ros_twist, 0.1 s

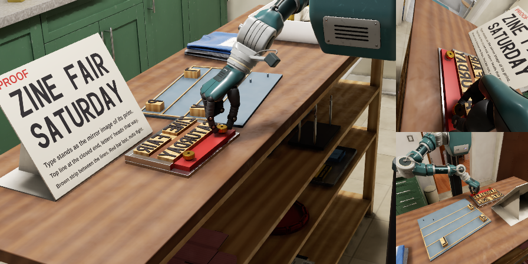R 360 -5 39, 0 1 -100, 58 81 0, 11, tips 15 28 124, 16 63 125, 7 45 63, -10 43 56, -22 42 51. Base. Camera -291 1236 664, 45 -79 -41, -88 -48 -5

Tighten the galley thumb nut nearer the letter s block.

twist: {linear: {x: -0.002, y: -0.004, z: -0.003}, angular: {x: 0.01, y: 0.00, z: 0.26}}
gripper: {position: 0.011}
thumb: {thumb_x: -0.005, thumb_y: -0.026, thumb_z: 0.005}
index: {index_x: -0.007, index_y: 0.032, index_z: 0.006}
middle: {middle_x: 0.000, middle_y: 0.000, middle_z: 0.000}
ring: {ring_x: 0.000, ring_y: 0.000, ring_z: 0.000}
little: {little_x: 0.000, little_y: 0.000, little_z: 0.000}
cmd_vel: {linear: {x: 0.000, y: 0.000}, angular: {z: 0.00}}
